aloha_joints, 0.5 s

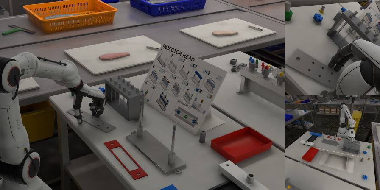R joints -27 -12 129 -37 37 34, 496 188 872, -2 0 -100, 100 6 -2, 67, tips 21 22 177, 33 110 178, 9 111 178, -14 57 93, -30 55 84. Torso joints 347. Base. Camera -446 -1099 1811, 62 63 -46, 72 -69 4
[-0.477, -0.208, 2.260, -0.639, 0.645, 0.590, 0.49, 0.021, 0.022, 0.177, 0.033, 0.110, 0.178, 0.009, 0.111, 0.178, -0.014, 0.057, 0.093, -0.030, 0.055, 0.084, 0.347, 0.000, 0.000, 0.000]

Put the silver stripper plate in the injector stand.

[-0.508, -0.271, 2.315, -0.657, 0.673, 0.614, 0.49, 0.022, 0.022, 0.177, 0.033, 0.109, 0.178, 0.009, 0.111, 0.177, -0.014, 0.057, 0.094, -0.030, 0.055, 0.084, 0.347, 0.000, 0.000, 0.000]
